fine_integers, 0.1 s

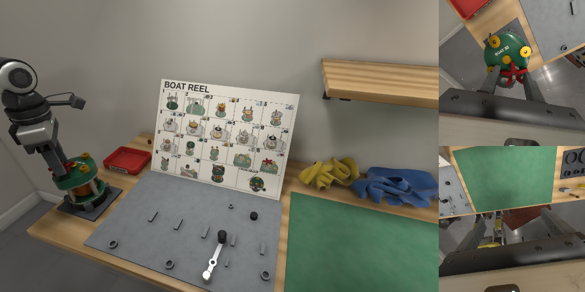R 370 -330 362, 0 0 -100, 0 -100 0, 110. L 419 477 151, 0 0 -100, -75 -67 0, 46. Base. Head 13 36. Camera 126 20 481, 79 18 -58, 23 -97 0
37018,-33009,36224,-31414,3,11,11000,41896,47678,15068,28653,-12814,48,4585,0,0,0,2286,6213

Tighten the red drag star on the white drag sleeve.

36994,-33006,36268,-31414,-2,1,11000,41847,47451,15068,24666,-19511,-47,3606,-11,8,2,2283,6208
